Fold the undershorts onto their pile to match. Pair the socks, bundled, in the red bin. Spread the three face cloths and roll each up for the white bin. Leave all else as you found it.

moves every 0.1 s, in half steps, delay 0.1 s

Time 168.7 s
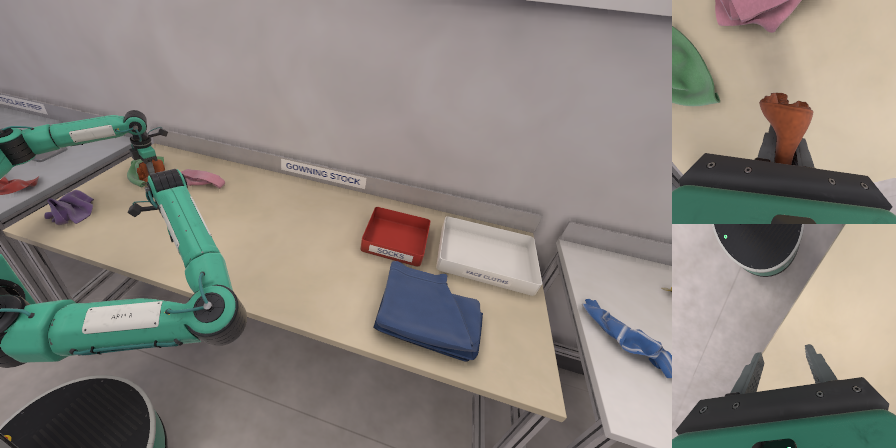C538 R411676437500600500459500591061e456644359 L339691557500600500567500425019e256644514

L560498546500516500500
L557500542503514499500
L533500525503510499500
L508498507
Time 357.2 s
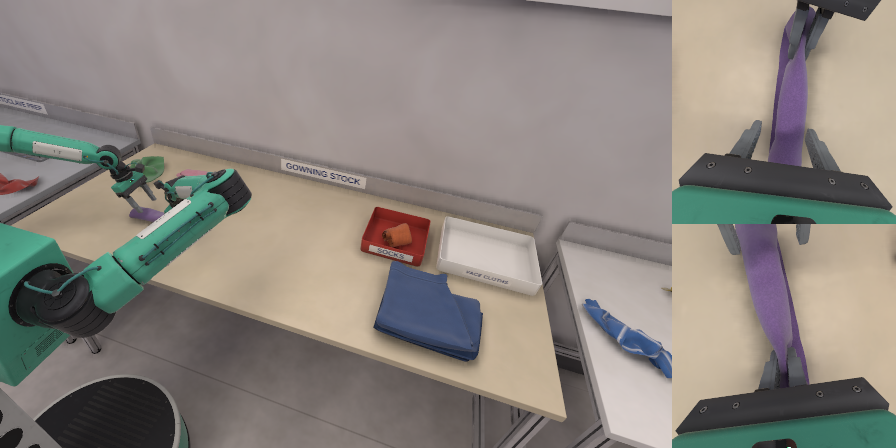C538 R371718519472592529531480593011e445627442 L339709530537593500468513406064e236627498

hold
hold
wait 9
L496520488510500497505
L492538480515500495500
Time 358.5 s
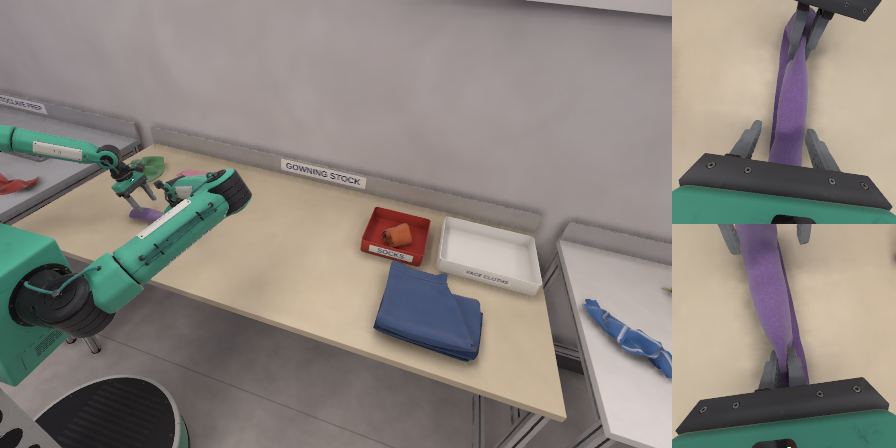C538 R372718519472592529531480593011e445627442 L340709530537593500468513406064e236627498

L495538483510500495500
L498528493504500500500
L501524498
L501520498
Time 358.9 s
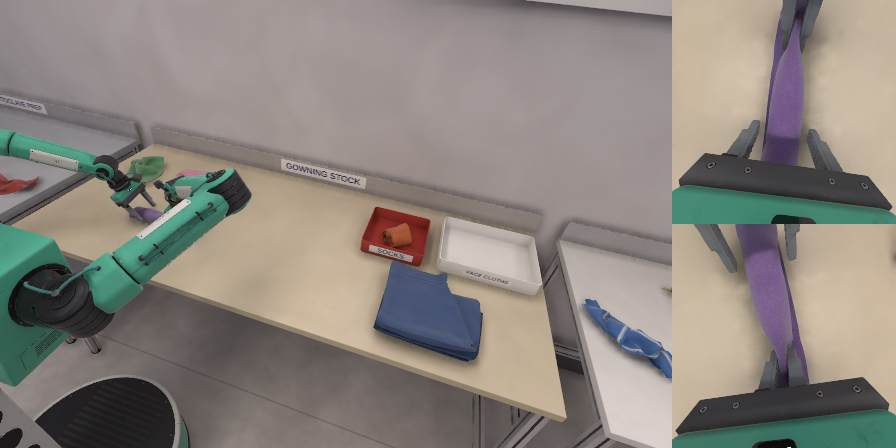C538 R371718519472592529531480593011e445627441 L339716527540592506468520407069e235628498

L501514498
L499508497500500500484
L499506497
hold
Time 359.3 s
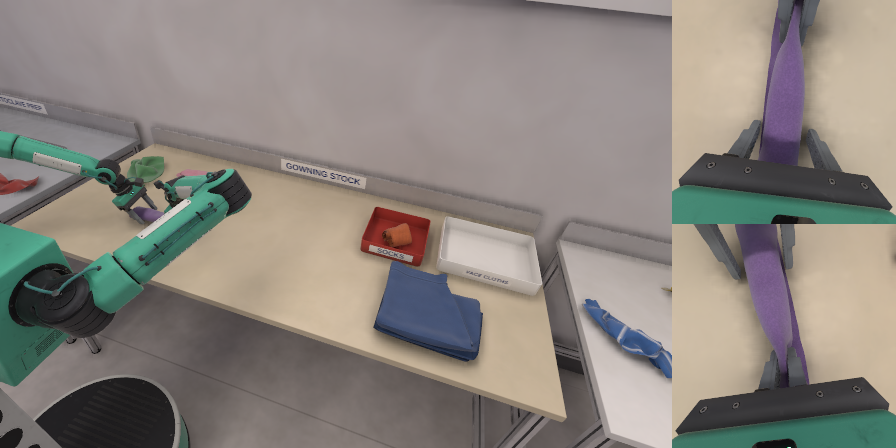C538 R371718519472592529531480593011e445627442 L339720527539592506468520407057e236630499

hold
L501498498501500498492
hold
hold
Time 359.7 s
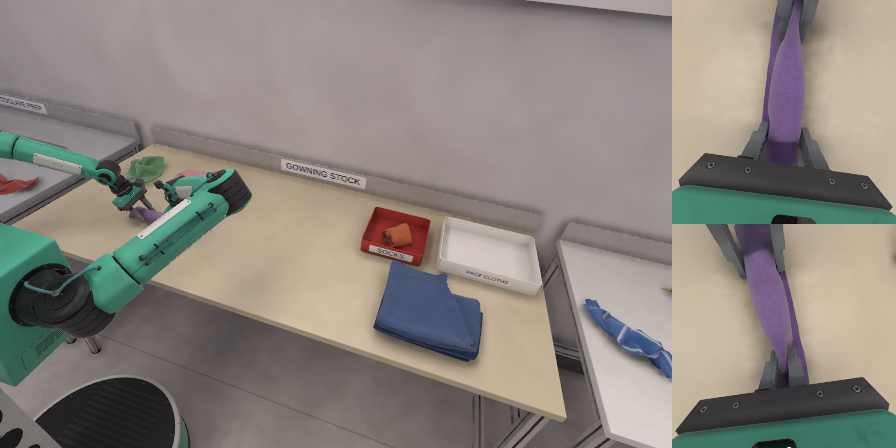C538 R372718519472592529531480593011e445627442 L339721527540592506468520407045e236630499

L499496497
hold
hold
hold
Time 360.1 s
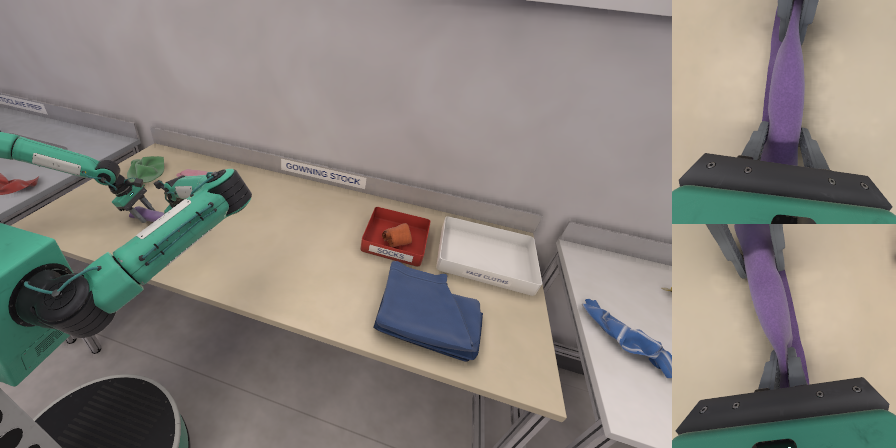C538 R372718519472592529531480593011e445627442 L339720527540592506468520407045e236630499

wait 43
L501498498500500500490
L501496498500500500490
L501494498500500500490
L499494497
L499494497500500500490
